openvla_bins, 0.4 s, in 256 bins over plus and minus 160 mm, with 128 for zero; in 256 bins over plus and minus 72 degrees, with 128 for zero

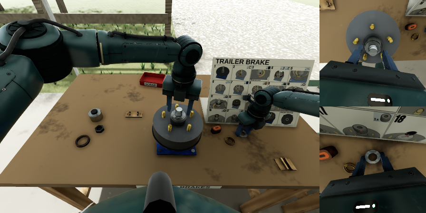R 372 115 636, 0 72 70, 97 -18 18, 42. L 68 10 502, 0 72 70, 96 19 -19, 57. Base. Head 0 44. Camera 1337, 0 -72 -70

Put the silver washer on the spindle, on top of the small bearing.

126 100 102 128 128 128 83 82 109 116 127 119 119 132 128 128 128 128 128
